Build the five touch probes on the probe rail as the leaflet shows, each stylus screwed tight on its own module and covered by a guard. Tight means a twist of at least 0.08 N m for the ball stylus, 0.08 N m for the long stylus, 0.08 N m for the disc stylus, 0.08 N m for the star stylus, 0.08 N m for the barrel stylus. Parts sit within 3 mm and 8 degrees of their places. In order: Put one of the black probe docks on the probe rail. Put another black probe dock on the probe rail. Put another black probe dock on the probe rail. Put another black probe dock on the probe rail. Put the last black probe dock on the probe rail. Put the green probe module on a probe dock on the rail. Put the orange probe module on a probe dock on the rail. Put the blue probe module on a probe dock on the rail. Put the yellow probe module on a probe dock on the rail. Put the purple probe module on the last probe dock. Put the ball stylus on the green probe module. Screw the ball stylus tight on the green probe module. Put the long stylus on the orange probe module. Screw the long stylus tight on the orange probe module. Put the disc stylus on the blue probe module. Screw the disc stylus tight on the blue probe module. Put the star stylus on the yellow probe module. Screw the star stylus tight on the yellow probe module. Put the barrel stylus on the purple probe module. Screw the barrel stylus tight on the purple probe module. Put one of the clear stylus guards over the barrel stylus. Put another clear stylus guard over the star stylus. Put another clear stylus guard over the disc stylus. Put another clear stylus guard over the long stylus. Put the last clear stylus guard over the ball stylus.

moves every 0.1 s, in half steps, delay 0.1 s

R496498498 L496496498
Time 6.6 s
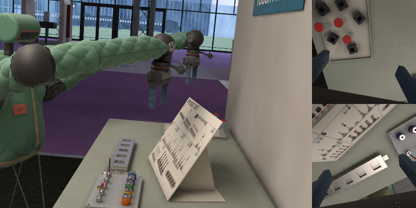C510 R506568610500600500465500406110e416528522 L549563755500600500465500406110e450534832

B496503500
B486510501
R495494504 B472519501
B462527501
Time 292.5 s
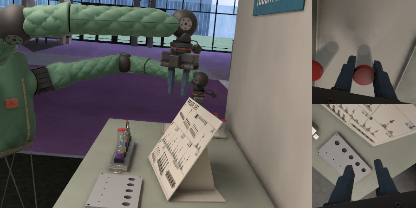C510 R520548565500600500588500452034e392503557 L563616774500600500496500400028e455550842

L498464497
L488440489e509478483
L480420475
L467414449
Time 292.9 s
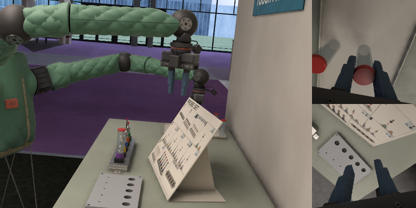C510 R520548565500600500588500452034e392503557 L563610773500600500496500400028e454548842

L454424429
L447438417e518472471
L443450410e518472468
L440460405e521476465
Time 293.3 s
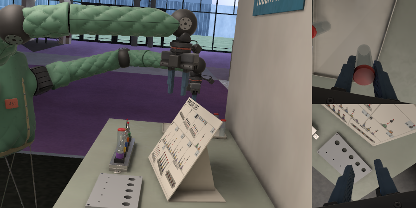C510 R520548565500600500588500452034e392503557 L555594761500600500496500400028e454542840

L438466403e523482464
L440470405e524478460
L440474405e526478456
L438476403e527476453
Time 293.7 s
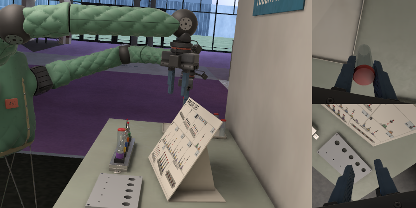C510 R520548565500600500588500452034e392503557 L543588741500600500496500400028e456537835

L436478400e529476449
L437482402e529478446
L437484402e531480442
L437486402e531478437
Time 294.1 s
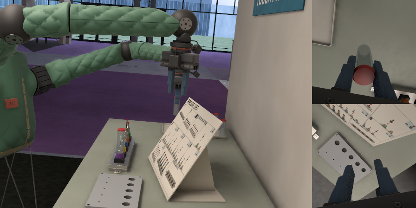C510 R520548565500600500588500452034e392502557 L530584721500600500496500400028e460531827

L437486402e530478435
L437488402e530478432
L437490402e531480427
L436492400e532478421
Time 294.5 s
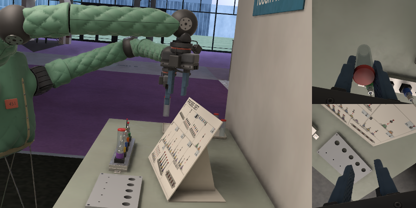C510 R520548565500600500588500452034e392503558 L517582701500600500496500400028e464526817

L437494402e530480419
L437492402e528480416
L438494403e527484415
L437494402e525484409
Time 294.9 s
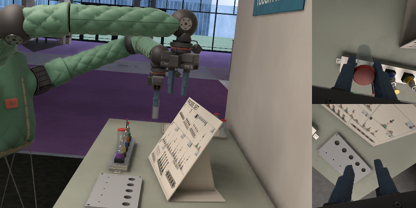C510 R520548565500600500588500452034e392502558 L505581681500600500496500400028e469520802

L437496402e523484407
L436496400e522486403
L438496403e520488403
L437498405e516490401
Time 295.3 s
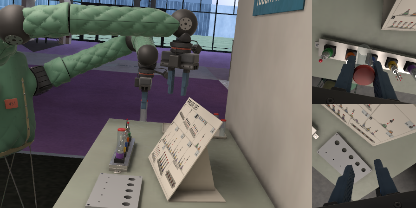C510 R520548565500600500588500452034e392502558 L492581660500600500496500400028e472515785

L439500408e512494403
L447500417e510498410
L456500432e509502424
L469498458e508506445
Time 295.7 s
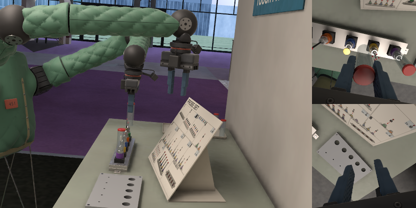C510 R520548564500600500588500452034e392502558 L480581641500600500496500400028e473511766

L479498473e507508461
hold
hold
hold
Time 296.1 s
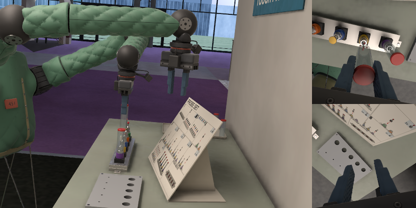C510 R519548564500600500588500452034e392502558 L475582634500600500496500400028e473510760

L498496501
hold
hold
L498498504
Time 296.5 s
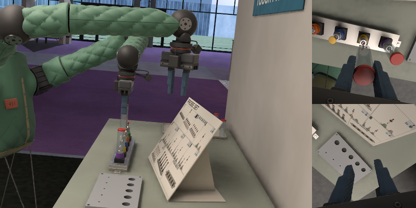C510 R519548564500600500588500452034e392502558 L475582634500600500496500400028e473510760

L499498506
L499498506
hold
hold
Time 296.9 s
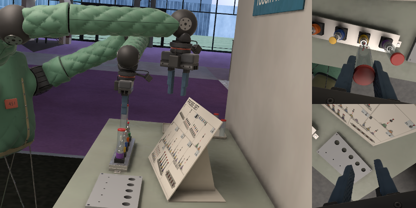C510 R519548564500600500588500452034e392502558 L475582634500600500496500400028e473510760

hold
L497512502
L497532502
L498554504
L500564503e519536485
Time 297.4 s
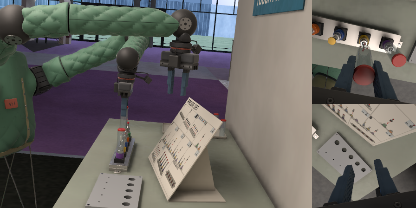C510 R519548564500600501588500452034e392502558 L475585634500600500496500400028e474511760

L500558503e516532485
L497546502e513528484
L497530502
L497520502
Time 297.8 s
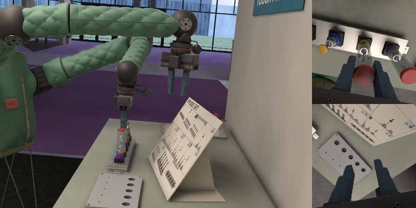C510 R520548564500600501588500452034e392502558 L475597634500600500496500400028e476516758

L500514503
L500512503
L500506503
hold
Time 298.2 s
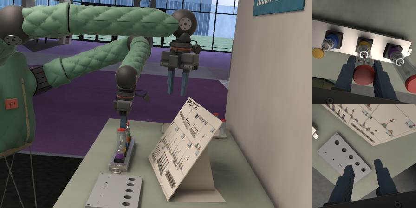C510 R519548564500600500588500452034e392502558 L475601634500600500496500400028e477518758

hold
L497500502500500500514
hold
hold
hold
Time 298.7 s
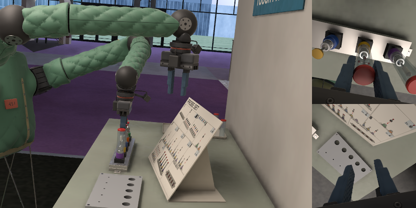C510 R519548564500600501588500452034e392502558 L475602634500600500496500400039e477518758

L500490503
L500476503
L500456503
L497438502e493484498
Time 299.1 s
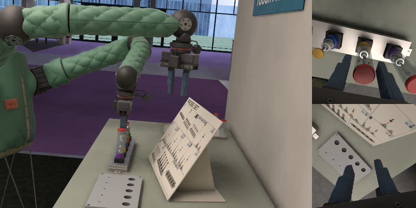C510 R520548564500600501588500452034e392502558 L475600634500600500496500400042e477518758

L503434513e491480507
L515446532
L532462559
L543474583
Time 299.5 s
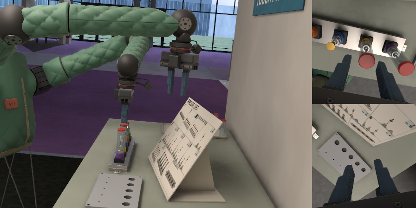C510 R519548564500600501588500452034e392502558 L477589637500600500496500400042e474513762

L550484598e499520582
L551490603e494518582
L550494601
L551496600
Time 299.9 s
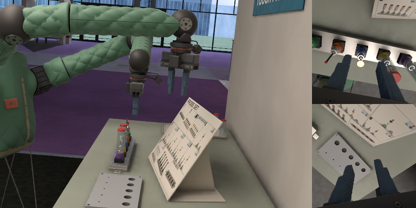C510 R520548565500600500588500452034e392502558 L487585655500600499496499400042e473515780

L553498599e491530576
L553500601e487528574
L551500603e486530570
L551502603e485534568
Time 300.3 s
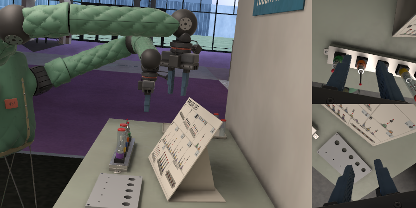C510 R520548565500600500588500452034e392502558 L498585676500600499496499400042e470520799

L553502601e484532564
L552502597e485532558
L553504599e484530554
L551506600
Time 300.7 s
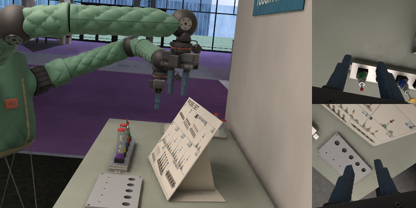C510 R520548565500600500588500452034e392502558 L509586697500600499496499400042e465525816

L550506598
L550506598e484532544
L553506599e484528538
L552506597e485526535
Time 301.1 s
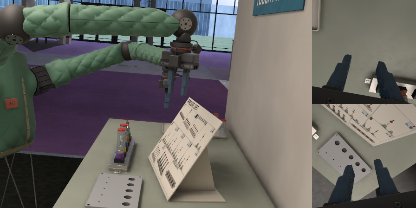C510 R520548565500600500588500452034e392502558 L521588718500600499496499400042e459532829

L549506597e486528531
L550508598e487526528
L550510598e489526524
L552510597e491524520
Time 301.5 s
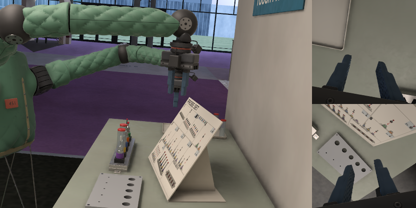C510 R520548565500600500588500452034e392502557 L532591738500600499496499400042e454538839

L552510597e494522515
L552510597e494518512
L549512597
L550512598
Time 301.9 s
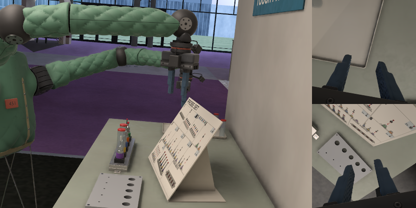C510 R520548565500600500588500452034e392503557 L544594758499600499496499400042e450542845

L551516600
L552518597e506512498
L544520588
L536516571
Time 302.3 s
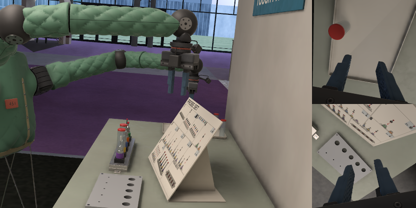C510 R520548565500600500588500452034e392503557 L555598779499600499496499400042e448547848

L527518553
L515514532
L506510513
L501502504
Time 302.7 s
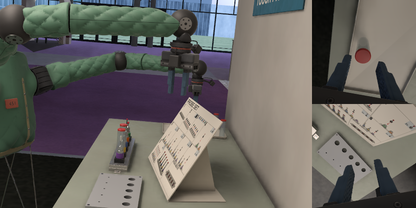C510 R520548565500600500588500452034e392503557 L561602791499600499496499400042e448549849

hold
hold
L496496498
hold
hold
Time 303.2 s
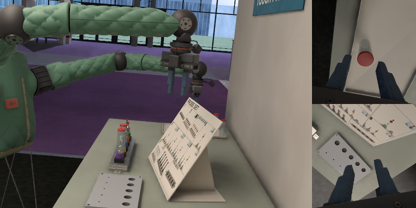C510 R520548565500600500588500452034e392503557 L562603792500600500496500400042e448549849

L496496495
hold
L495494497
L496494498
hold
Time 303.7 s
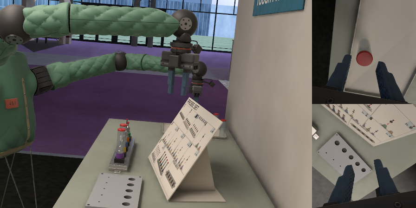C510 R520548565500600500588500452034e392503557 L562603791500600500496500400042e448549849

L497498500
L496514498
L498534497e513504487
L499550498502500499500
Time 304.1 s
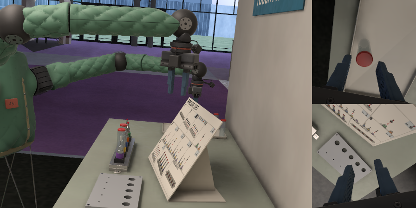C510 R520548565500600500588500452034e392503557 L561605791500600500496500400042e448550849

L499550498
L496538498
L496518498
hold
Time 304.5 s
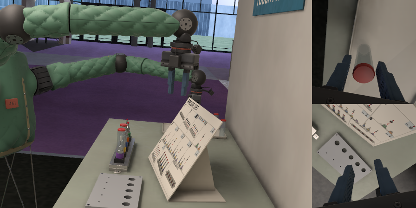C510 R520548565500600500588500452034e392503557 L562615791500600500496500400042e448552850

L497496500
L497496500500500500460
L497496500500500500460
L497496500500500500460
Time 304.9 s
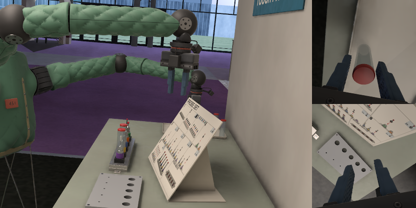C510 R520548565500600500588500452034e392503557 L562615791500600500496500400039e448552850

L497496500500500500471
L497494500
L497484500
L498468497
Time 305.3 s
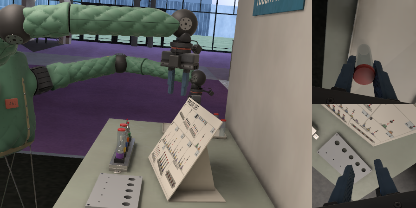C510 R520548565500600500588500452034e392503557 L562615791500600500496500400028e448552850

L491444489
L483424475e509472483
L470420452
L458424431
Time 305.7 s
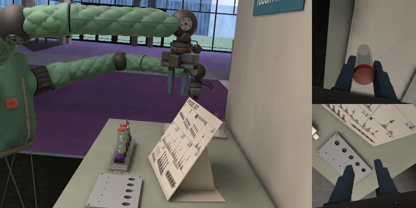C510 R520548565500600500588500452034e392503557 L560604788500600500496500400028e448550850

L448438416
L443452412e515476478
L441462406e517478476
L441466406e518480475
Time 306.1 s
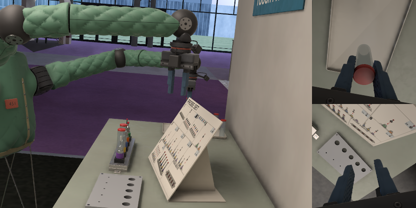C510 R520548565500600500588500452034e392503557 L549593771501600501496501400028e448545848

L438474403e522480470
L437476402e524476466
L437478402e527478463
L439478401e529478459
